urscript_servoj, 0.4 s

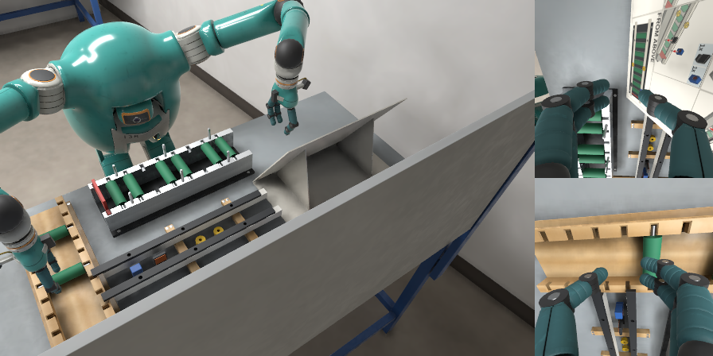R joints 114 83 -79 79 -77 88 23, 585 -384 102, 8 5 -99, -100 1 -8, 39, tips 0 -29 145, 12 28 147, -12 27 147. L joints 141 87 -97 100 -66 96 41, 486 307 184, -1 0 -100, 100 0 -1, 35, tips 0 27 145, 12 -25 147, -12 -26 147. Torso joints 387. Base. Camera 1206 -263 984, -53 39 -75, 55 84 5
servoj([1.9849, 1.4476, -1.3871, 1.3857, -1.3388, 1.5312, 0.3981]) # right
rq_move(175) # right
set_thumb([0.000, -0.029, 0.145]) # right
set_index([0.012, 0.028, 0.147]) # right
set_middle([-0.012, 0.027, 0.147]) # right
servoj([2.4620, 1.5171, -1.6980, 1.7462, -1.1453, 1.6706, 0.7124]) # left
rq_move(183) # left
set_thumb([0.000, 0.027, 0.145]) # left
set_index([0.012, -0.025, 0.147]) # left
set_middle([-0.012, -0.026, 0.147]) # left
set_torso([0.387])
set_base([0.000, 0.000, 0.0000])

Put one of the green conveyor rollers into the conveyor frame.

servoj([2.0035, 1.4775, -1.3903, 1.5439, -1.3448, 1.6128, 0.5048]) # right
rq_move(174) # right
servoj([2.4623, 1.5165, -1.6979, 1.7465, -1.1458, 1.6708, 0.7133]) # left
rq_move(184) # left
set_middle([-0.012, -0.026, 0.146]) # left
set_base([0.000, 0.000, -0.0002])
